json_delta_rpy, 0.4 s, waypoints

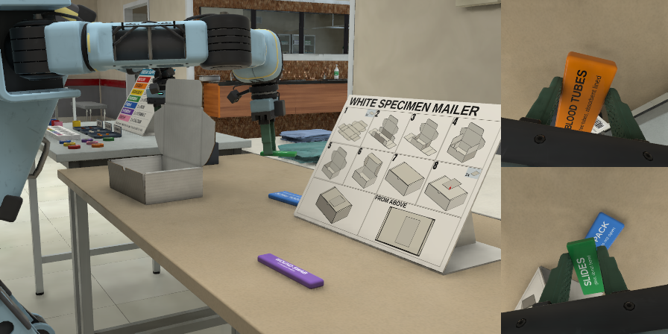R 585 -229 133, 7 -7 -99, 74 67 0, 31. L 562 287 143, 11 6 -99, -51 86 0, 53. Base. Camera -215 -1356 331, 54 82 -17, 83 -55 0

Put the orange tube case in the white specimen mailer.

{"right": {"position": {"x": -125.5, "y": -29.0, "z": 1.2}, "rotation": {"roll": 0.0, "pitch": 0.1, "yaw": 5.4}, "grip": 0.26}, "left": {"position": {"x": -68.5, "y": 13.7, "z": 0.1}, "rotation": {"roll": 0.2, "pitch": 0.1, "yaw": -2.7}, "grip": 0.44}, "base": {"forward": -0.2, "left": 0.0, "turn_left": 0.0}}
